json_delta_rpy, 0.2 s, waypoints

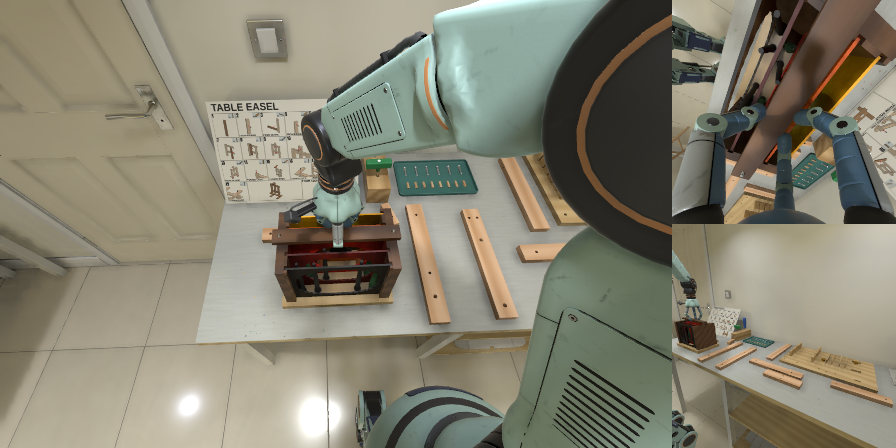R 364 226 226, 1 -1 -100, 100 8 1, 33, tips 0 -31 147, 17 11 146, -19 12 145. Base. Camera 40 213 742, 54 3 -84, 5 -100 0

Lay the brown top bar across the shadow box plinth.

{"arm": {"position": {"x": -0.5, "y": -1.0, "z": -2.0}, "grip": 0.13, "thumb": {"thumb_x": 0.0, "thumb_y": 12.1, "thumb_z": -3.9}, "index": {"index_x": 0.5, "index_y": -8.1, "index_z": -1.4}, "middle": {"middle_x": -0.9, "middle_y": -6.1, "middle_z": -1.5}}, "base": {"forward": -0.1, "left": 0.2, "turn_left": 0.0}}
